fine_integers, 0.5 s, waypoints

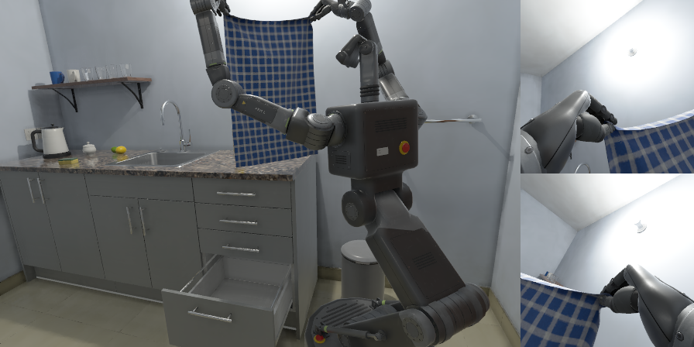R 440 -56 1588, 80 42 -42, 47 0 88, 0, tips 15 41 125, 20 53 126, 4 48 126, -12 47 122, -28 49 109. L 442 356 1591, 66 -67 -35, -47 0 -88, 0, tips 15 -41 124, 26 -48 125, 5 -48 126, -13 -47 122, -28 -49 109. Camera -811 829 1250, 88 -41 -24, -43 -90 -6
44019,-5621,158815,14102,18498,13448,0,1510,4126,12540,2023,5302,12636,408,4780,12569,-1238,4725,12202,-2793,4889,10919,44154,35638,159052,-12718,20317,-16253,0,1512,-4130,12433,2569,-4782,12496,502,-4790,12606,-1269,-4690,12198,-2804,-4876,10949

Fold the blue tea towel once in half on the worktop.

45530,-5592,157176,14097,18499,13453,0,1756,6625,11496,1954,3780,12005,451,4106,12219,-1238,4720,12202,-2753,4943,10915,45643,35647,157462,-12702,20314,-16257,26,1760,-6351,11467,1999,-3759,11984,485,-4061,12177,-1267,-4724,12196,-2791,-4928,10947
